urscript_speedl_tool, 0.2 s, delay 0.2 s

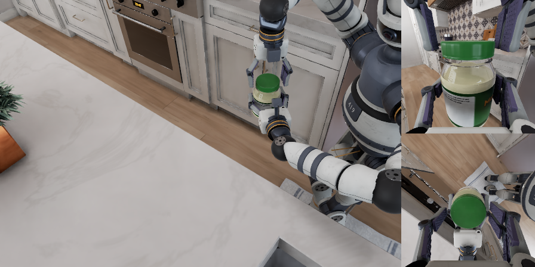R 143 634 757, 0 100 0, 100 0 8, 87. L 143 705 769, -8 9 99, 100 0 8, 81. Camera 762, -7 75 66, 100 9 0

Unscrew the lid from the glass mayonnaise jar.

speedl(in_tool([0.000, 0.000, 0.000, 0.00, 0.00, 0.00]), a=5) # right
rq_move(156) # right
speedl(in_tool([0.000, 0.000, 0.000, 0.00, 0.00, 0.00]), a=5) # left
rq_move(104) # left
